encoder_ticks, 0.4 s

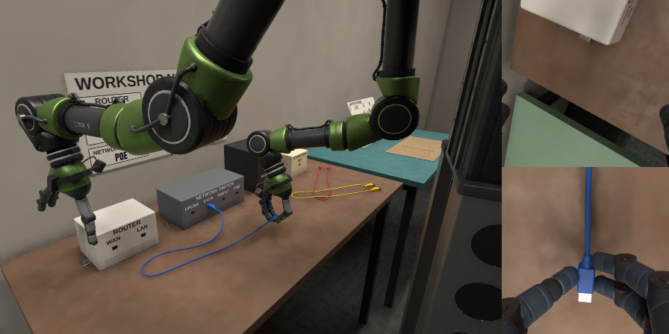R joints -5 -13 92 10 -111 25, 319 -199 52, 9 -10 -99, 95 -30 12, 10, tips 0 -14 144, 12 13 146, -12 13 146. L joints 0 27 64 0 -111 0, 640 222 176, 34 0 -94, -94 0 -34, 126, tips 0 75 145, 12 -74 147, -12 -74 147. Torso joints 816. Base. Camera 27 560 514, 42 -84 -35, -90 -44 0
1994,1905,3093,2159,784,2328,10,0,-14,144,12,13,146,-12,13,146,2050,2357,2777,2049,783,2046,126,0,75,145,12,-74,147,-12,-74,147,816,0,0,2048

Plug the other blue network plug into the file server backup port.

2066,1902,3106,1957,781,2012,0,0,-8,142,12,8,144,-12,7,144,2050,2357,2775,2049,784,2046,126,0,75,145,12,-74,147,-12,-74,147,816,0,0,2048
